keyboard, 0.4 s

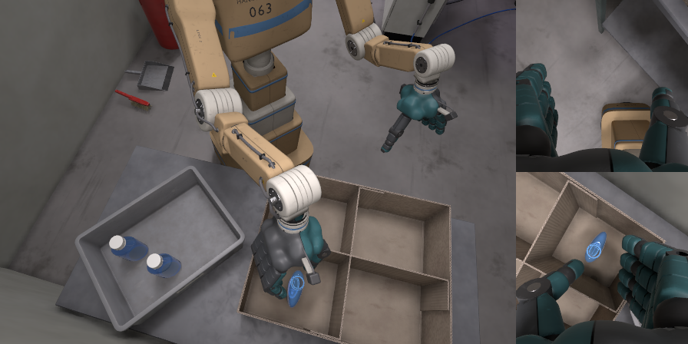R 62 724 98, 5 93 -36, -96 -6 -27, 57, tips 0 -43 180, 43 40 184, 14 40 184, -14 40 184, -43 40 184. L 484 850 547, 13 97 -23, -87 0 -50, 156, tips 0 97 180, 43 -93 183, 14 -93 183, -14 -93 183, -43 -93 183. Camera 953, -2 90 43, 100 2 0

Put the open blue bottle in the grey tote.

R> d15 f10 s3 q1
